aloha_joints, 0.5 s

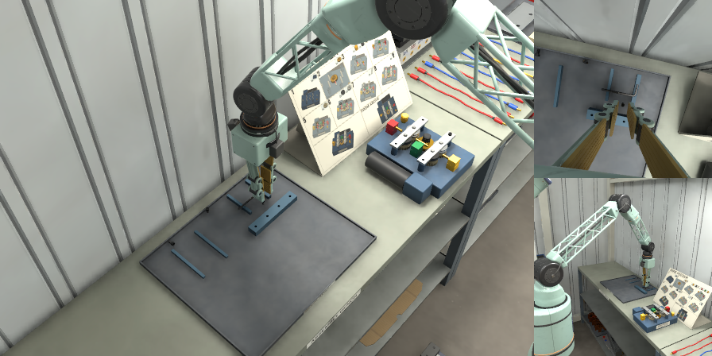R joints -14 52 90 0 37 9, 869 205 849, 0 0 -100, 9 -100 0, 22. Torso joints 146. Base. Camera 122 929 2099, 46 -46 -76, -73 -69 -3
[-0.240, 0.916, 1.575, -0.002, 0.650, 0.156, 0.13, 0.146, 0.000, 0.000, 0.000]

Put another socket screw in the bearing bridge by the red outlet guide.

[-0.240, 0.947, 1.575, -0.002, 0.620, 0.156, 0.13, 0.146, 0.000, 0.000, 0.000]
